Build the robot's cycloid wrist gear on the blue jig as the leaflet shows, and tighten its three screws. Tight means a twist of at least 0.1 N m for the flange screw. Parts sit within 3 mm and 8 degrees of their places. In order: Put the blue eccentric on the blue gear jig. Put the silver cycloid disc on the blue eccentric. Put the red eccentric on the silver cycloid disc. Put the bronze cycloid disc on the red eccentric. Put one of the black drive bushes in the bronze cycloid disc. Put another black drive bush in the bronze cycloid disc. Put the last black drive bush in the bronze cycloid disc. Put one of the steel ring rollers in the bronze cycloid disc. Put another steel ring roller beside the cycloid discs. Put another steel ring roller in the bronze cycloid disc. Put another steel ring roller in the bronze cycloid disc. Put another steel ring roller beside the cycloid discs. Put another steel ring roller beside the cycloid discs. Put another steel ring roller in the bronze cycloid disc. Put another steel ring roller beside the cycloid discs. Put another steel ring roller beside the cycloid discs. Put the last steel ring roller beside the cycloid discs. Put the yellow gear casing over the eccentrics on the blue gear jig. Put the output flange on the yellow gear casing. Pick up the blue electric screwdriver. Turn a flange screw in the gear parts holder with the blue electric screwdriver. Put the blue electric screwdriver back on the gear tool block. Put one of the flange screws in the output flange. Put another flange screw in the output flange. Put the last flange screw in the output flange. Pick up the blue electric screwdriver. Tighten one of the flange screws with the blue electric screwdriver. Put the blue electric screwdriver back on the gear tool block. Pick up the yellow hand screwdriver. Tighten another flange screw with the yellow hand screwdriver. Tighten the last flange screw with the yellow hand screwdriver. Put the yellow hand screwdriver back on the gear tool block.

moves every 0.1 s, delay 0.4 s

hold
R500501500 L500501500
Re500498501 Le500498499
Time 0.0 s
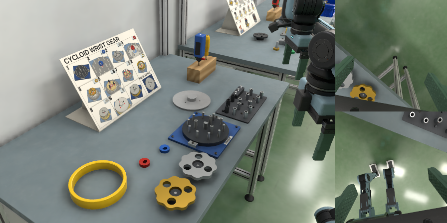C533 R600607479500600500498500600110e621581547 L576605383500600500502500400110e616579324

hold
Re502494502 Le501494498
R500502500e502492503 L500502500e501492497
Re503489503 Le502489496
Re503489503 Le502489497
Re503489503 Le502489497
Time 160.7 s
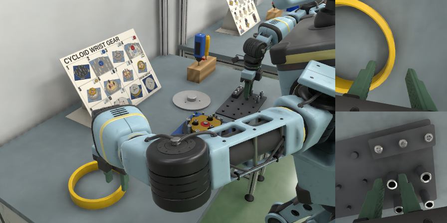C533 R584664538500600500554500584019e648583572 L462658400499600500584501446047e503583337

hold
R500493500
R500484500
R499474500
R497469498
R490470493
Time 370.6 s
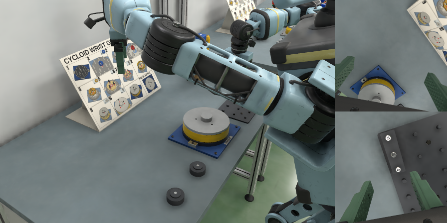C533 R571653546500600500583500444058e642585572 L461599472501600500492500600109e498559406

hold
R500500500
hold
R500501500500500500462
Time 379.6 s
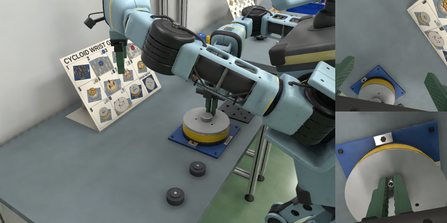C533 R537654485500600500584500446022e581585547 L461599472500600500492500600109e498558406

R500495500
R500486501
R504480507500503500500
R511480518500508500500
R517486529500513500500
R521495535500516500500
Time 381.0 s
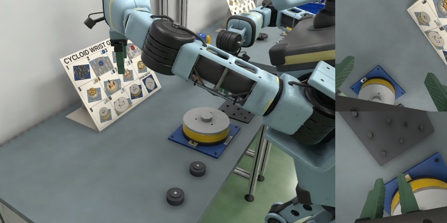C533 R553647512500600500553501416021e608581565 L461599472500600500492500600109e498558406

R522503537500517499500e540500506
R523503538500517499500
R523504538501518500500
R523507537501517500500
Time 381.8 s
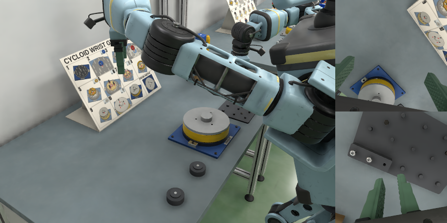C533 R573650545500600500504500400021e644584572 L461599472500600500492500600109e498558406

R500515501
R499514500500500500500
R499512500
R500511499
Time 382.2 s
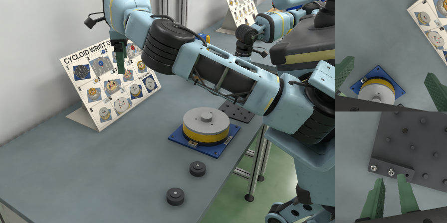C533 R576657551500600500496500400021e650587572 L461599472500600500492500600109e498558406

R500508499
R500506500
R500503500
R500502500
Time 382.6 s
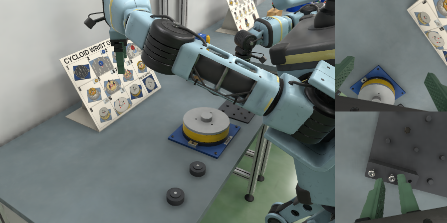C533 R576662551500600500496500400021e648588572 L461599472500600500492500600109e498558406

hold
hold
hold
R500500500500500500479
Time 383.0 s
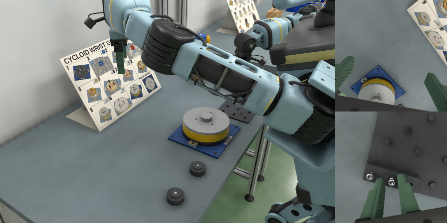C533 R576664551500600500496500400021e648589572 L461599472500600500492500600109e498558406

R500501500
hold
hold
hold
R500499500
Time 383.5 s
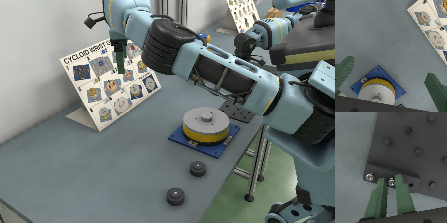C533 R576664551500600500496500400010e648589572 L461599472500600500492500600109e498558406

R500496499
R500492500
R500490500e500493501
R500488499
R500486499
R498482499
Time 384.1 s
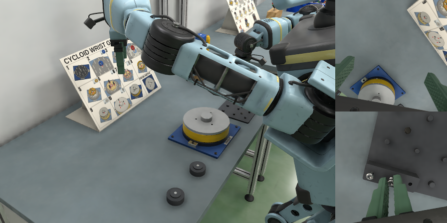C533 R576662551500600500496500400010e648589572 L461599472500600500492500600109e498558406

R496482495
R488484483
R479487472
R475490466
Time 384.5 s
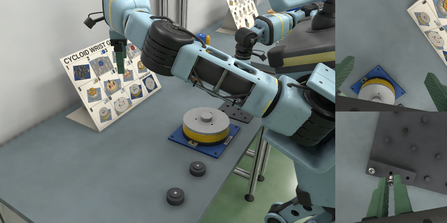C533 R576656551499600500496500400010e649586572 L461599472500600500492500600109e498559406

R475492464
R475492464e458492496
R475492465
R474492466
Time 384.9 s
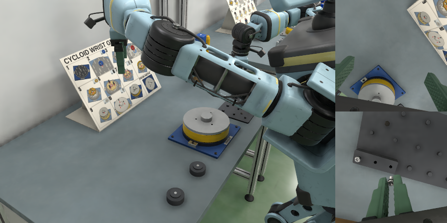C533 R568650540500600501496501400010e638584572 L461599472500600500492500600109e498559406

R474494465
R475493465
R476492465
R475492464e461493481
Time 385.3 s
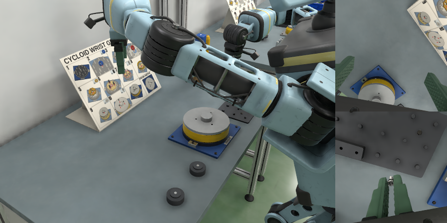C533 R558647525500600501496501400010e619581570 L461599472500600500492500600109e498559406

R473495464
R472499465
R474503466
R474502467
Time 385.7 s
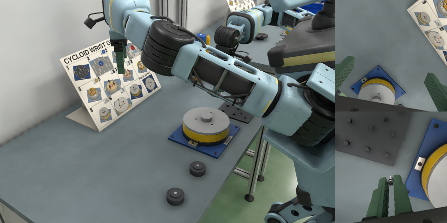C533 R547644509500600501496501400010e602579563 L461599472500600500492500600109e498559406

R474502466
R473502465e469499470
R473501467
R478500473
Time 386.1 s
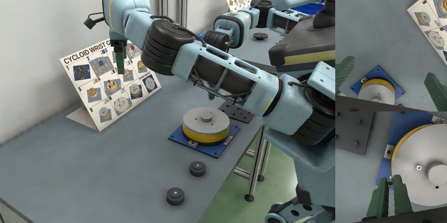C533 R535644494500600501496501400010e586580552 L461599472500600500492500600109e498558406

R485500480
R493505489
R499509497
R501510501
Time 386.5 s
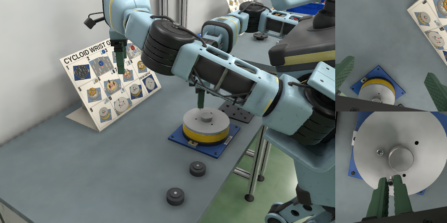C533 R525644480500600501496501400010e574580539 L461599472500600500492500600109e498559406

R500509501
R500507500
R500505500
R500503500
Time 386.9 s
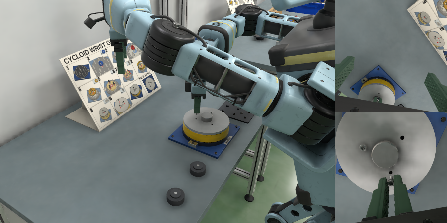C533 R523647477500600500496500400010e572582536 L461599472500600500492500600109e498559406

hold
hold
hold
R500501500
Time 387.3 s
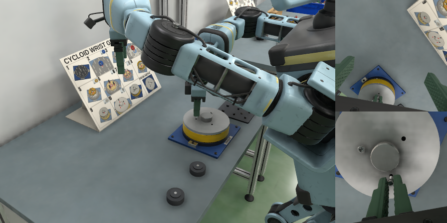C533 R523650477500600500496500400010e572583536 L461599472500600500492500600109e498559406

R500502500
R500502500
R500502500
R501503500
R501503500
R500503500
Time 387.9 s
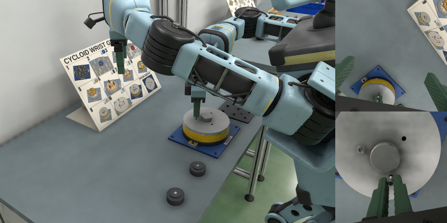C533 R523650478500600500496500400010e572584536 L461599472500600500492500600109e498559406

R500503500
R500502500
R500502500
R500502500
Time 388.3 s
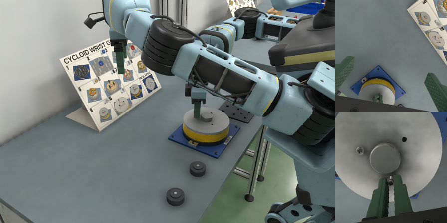C533 R523651477500600500496500400010e572584536 L461599472500600500492500600109e498559406

R500503500
R500503500
R500503500
R500502500
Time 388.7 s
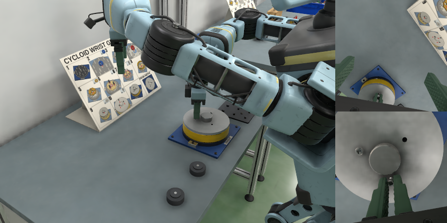C533 R523652477500600500496500400010e572585536 L461599472500600500492500600109e498559406

hold
hold
hold
hold
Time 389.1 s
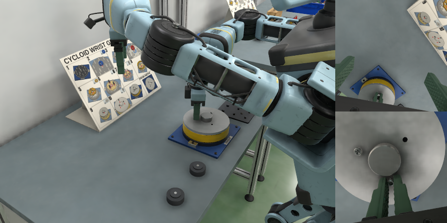C533 R523654477500600500496500400010e571585536 L461599472500600500492500600109e498559406

hold
hold
hold
R501500500500500500514
R501500500500500500511
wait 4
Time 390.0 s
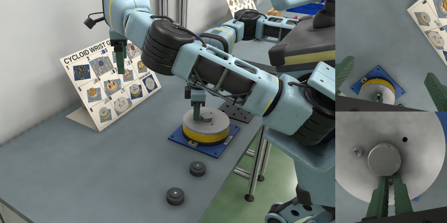C533 R523654477500600500496500400022e572585536 L461599472500600500492500600109e498559406

R500498500
R500491500
R501482501
R507478509500503500500
R514480519500506499500
R521489529500508500500
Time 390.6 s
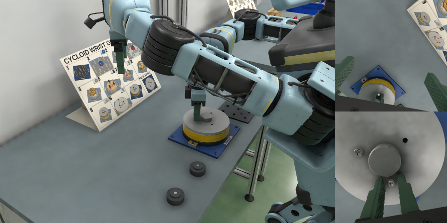C533 R523652477499600500496500400021e572585536 L461599472500600500492500600109e498559406

R525499536500510500500
R527503538500511499500
R526503538500511499500
R527502536500510500500
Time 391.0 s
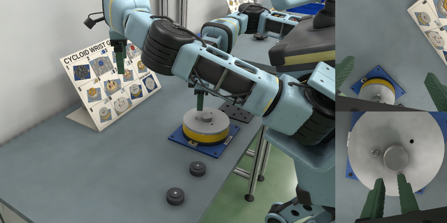C533 R528644485499600500488500401021e578580544 L461599472500600500492500600109e498558406

R528502536500510500500e537497525
R527502537500511500500
R527502538500511499500
R527502538500510499500
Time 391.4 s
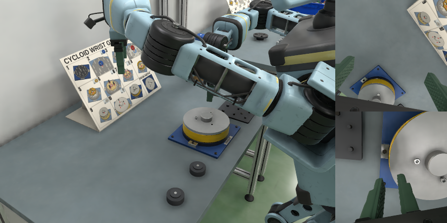C533 R540645501499600500473500404021e593581557 L461599472500600500492500600109e498559406

R528502538500510500500
R528502537500510500500
R528502536501511499500e544500510
R527503536501511499500
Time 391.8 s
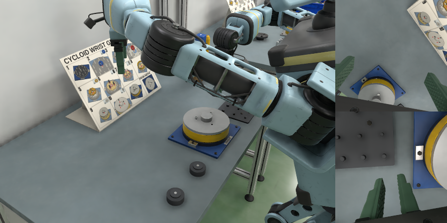C533 R552646518500600500458500409021e611581567 L461599472500600500492500600109e498559406

R527503536500510500500
R528505537500510500500
R528505538500511500500
R527507537500511500500
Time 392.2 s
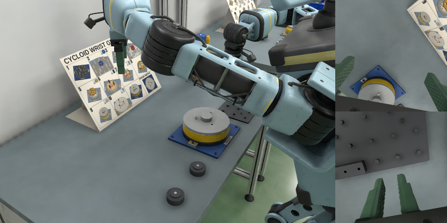C533 R563647534500600501444500417021e630582571 L461598472500600501492499600109e498558406

R525510534500509500500
R518513525501506499500
R511516516501504499500
R504517508500502500500e503501499
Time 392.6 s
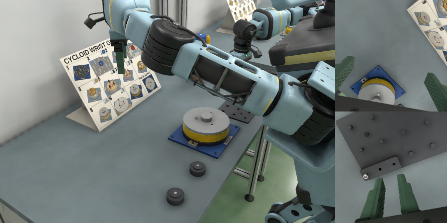C533 R575650550499600500431499427021e649585572 L461599472500600500492500600109e498558406

R500516503
R499514500
R500515499
R499511500
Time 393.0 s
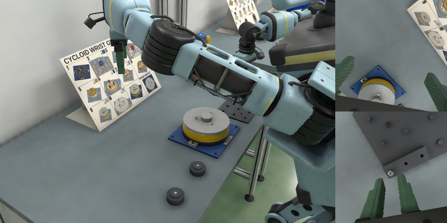C533 R581656558500600500426500432021e656586571 L461599472500600500492500600109e498558406

R500509500
R500507500
R500505500
hold
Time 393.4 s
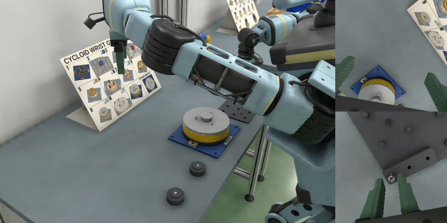C533 R581662558500600500426500432021e654588571 L461599472500600500492500600109e498558406

hold
hold
R499501499500500500479
hold
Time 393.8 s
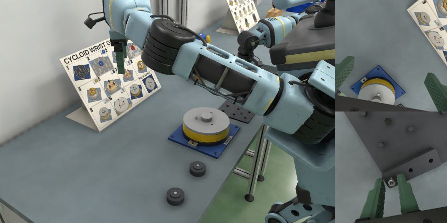C533 R581664558500600500426500432021e654588571 L461599472500600500492500600109e498558406

hold
hold
hold
R500498500
R500496500
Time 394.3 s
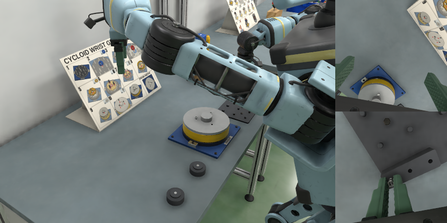C533 R580664558500600500426500432010e654588571 L461599472500600500492500600109e498558406

R500492500
R500489500
R500487500
R500486499
R499484497
R497483494500501500500
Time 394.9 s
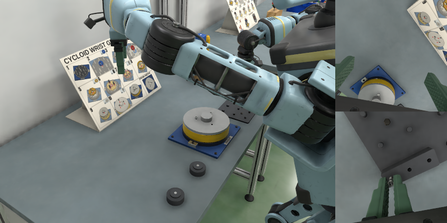C533 R581662558500600500426500432010e654588571 L461599472500600500492500600109e498558406

R492484482500503500500
R486487469500504499500e478492504
R482490462500505499500
R481492460500505500500
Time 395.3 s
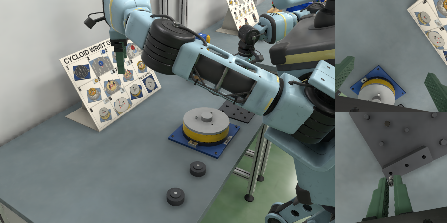C533 R580655557500600500426500432010e655586571 L461599472500600500492500600109e498558406

R481494461500505500500
R482494463499505500500
R482493463499505500500e463493497
R482493462500505500500
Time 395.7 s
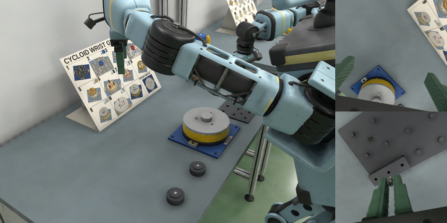C533 R574650544500600501422501437010e643584572 L461599472500600500492500600109e498558406

R482494462500505500500
R483496461500505500500
R482495461500505501500e458494488
R481494461499505501500
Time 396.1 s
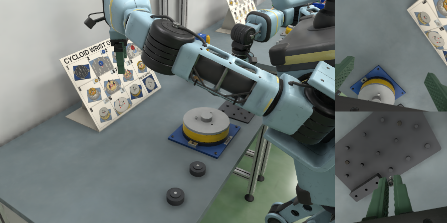C533 R566647527500600500418500443010e626581571 L461599472500600500492500600109e498558406

R480495461499505500500
R479495462
R480498463500501500500
R479499462e462497475
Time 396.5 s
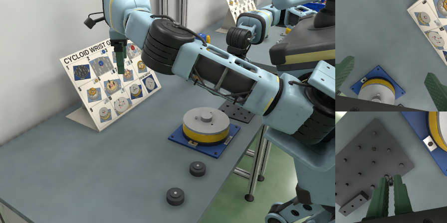C533 R559645510500600501413500450010e608580565 L461599472501600500492500600109e498559406

R477500462
R477501462
R478502461
R480503462
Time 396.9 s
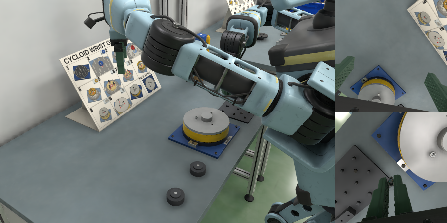C533 R550643494500600501412501453010e590579555 L461599472500600500492500600109e498559406

R484502470
R488502479
R493505490
R498509497
